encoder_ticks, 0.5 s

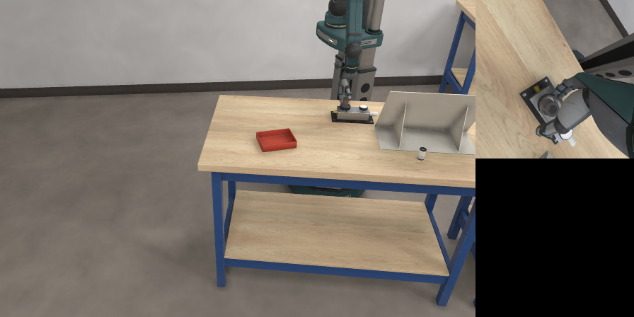R joints -67 44 104 32 169, 269 476 960, 12 59 -80, -16 -78 -60, 75, tips 15 2 124, 21 92 125, 4 91 125. Torso joints 775. Base. Camera 1418 2080 1960, -28 -77 -58, -94 35 -1
1283,2551,3228,2412,3971,75,15,2,124,21,92,125,4,91,125,775,0,0,2048

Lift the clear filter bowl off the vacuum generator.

1283,2551,3229,2412,3970,64,15,7,124,21,86,125,4,86,125,775,0,0,2048
